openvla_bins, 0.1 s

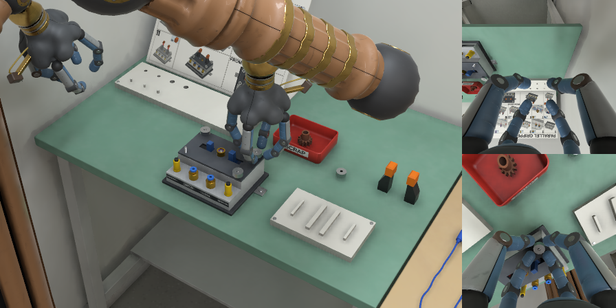R 58 -10 1562, -1 75 66, -40 60 -69, 30, tips 0 -25 178, 24 0 179, 0 25 179, -25 0 178. L -336 -181 1542, 26 41 87, -94 33 12, 50, tips 0 35 179, 35 0 179, 0 -35 179, -34 0 179. Base. Camera 1102, 0 -75 -66

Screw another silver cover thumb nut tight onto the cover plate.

128 129 128 128 128 128 39 128 128 128 128 128 128 128 128 128 128 128 128 128 128 128 128 128 128 64 128 128 128 128 128 128 128 128 128 128 128 128 128 128 128
